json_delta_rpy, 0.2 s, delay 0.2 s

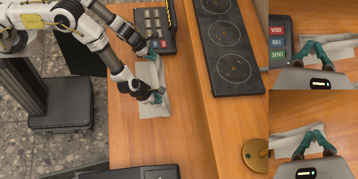R 620 -379 1003, 64 0 -77, 0 -100 0, 2. L 620 -167 1003, 63 -19 -75, -27 -96 1, 1. Camera 492 -832 2013, 3 45 -89, 100 -7 0

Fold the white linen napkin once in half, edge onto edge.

{"right": {"position": {"x": 16.8, "y": 0.2, "z": 4.4}, "rotation": {"roll": -0.1, "pitch": -3.5, "yaw": -0.5}, "grip": 0.06}, "left": {"position": {"x": 16.3, "y": -0.1, "z": 3.7}, "rotation": {"roll": -0.9, "pitch": -4.1, "yaw": -3.1}, "grip": 0.00}}
